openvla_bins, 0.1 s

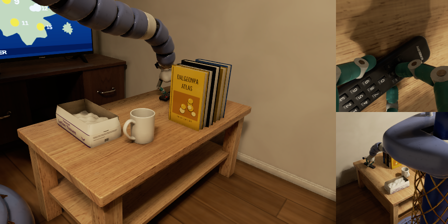R 17 -104 1230, 12 68 72, 98 -19 2, 37, tips 0 -33 146, 12 7 141, -28 17 147. Camera 401, 5 -92 -38

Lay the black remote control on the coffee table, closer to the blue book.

128 130 129 128 128 128 38 128 128 128 128 128 128 128 128 128
